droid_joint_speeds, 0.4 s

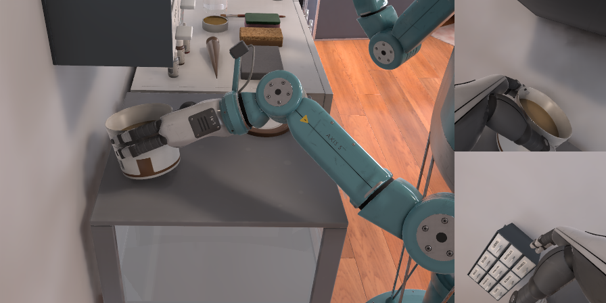R joints 20 24 44 126 -84 74 -119, 423 -321 1202, 24 96 12, 96 -25 7, 96, tips 15 -12 123, 21 106 124, 4 106 125. L joints 46 7 -42 91 -14 -64 117, 668 37 961, 63 -59 -50, -68 -73 0, 96, tips 15 4 125, 23 -109 122, 2 -108 126. Torso joints 287. Camera 569 727 1413, -3 -81 -58, -100 2 3

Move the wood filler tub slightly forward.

[0.00, 0.00, 0.00, 0.00, 0.00, 0.00, -0.01, 0.00, 0.000, 0.000, 0.000, 0.000, 0.000, 0.000, 0.000, 0.000, 0.000, -0.22, 0.22, -0.13, 0.61, -0.05, -0.33, 0.09, 0.14, 0.000, 0.000, 0.000, 0.000, 0.000, 0.000, 0.000, 0.000, 0.000, 0.002]
